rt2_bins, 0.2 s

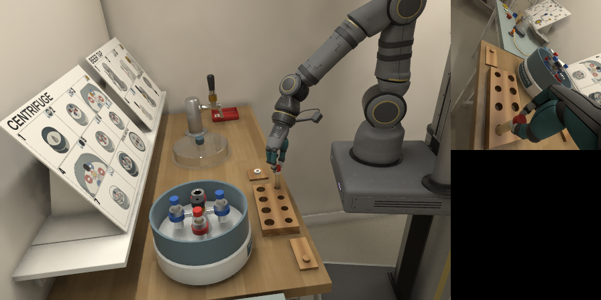R 352 143 95, 0 0 -100, 54 84 0, 7, tips 13 25 105, 13 51 106, 6 37 53. Base. Camera 339 905 563, 17 -87 -47, -99 -15 -9

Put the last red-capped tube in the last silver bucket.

0 128 128 142 128 128 128 255 128 128 128 128 128 128 128 128 128 128 128 128
